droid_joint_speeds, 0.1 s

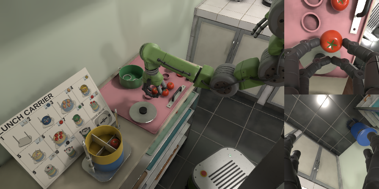R joints 32 -24 75 59 124 143 27, 409 -398 201, 0 0 -100, 42 91 0, 126, tips 18 -74 147, 18 74 147, -18 74 147, -18 -74 147. L joints 31 -10 46 65 138 132 135, 427 374 101, 0 -13 -99, -84 -54 7, 36, tips 19 25 147, 18 -27 147, -18 -7 142, -18 6 141. Torso joints 844. Base. Camera -171 815 859, 59 -37 -72, -53 -85 0

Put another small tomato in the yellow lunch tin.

[0.00, 0.00, 0.00, 0.00, 0.00, 0.00, 0.00, 0.00, 0.000, 0.000, 0.000, 0.000, 0.000, 0.000, 0.000, 0.000, 0.000, 0.000, 0.000, 0.000, 0.12, 0.16, 0.26, -0.35, -0.24, 0.26, -0.99, 0.83, 0.000, 0.000, 0.000, 0.000, 0.000, 0.000, 0.000, 0.000, 0.000, 0.000, 0.000, 0.000, 0.000, 0.000, 0.000, 0.00]
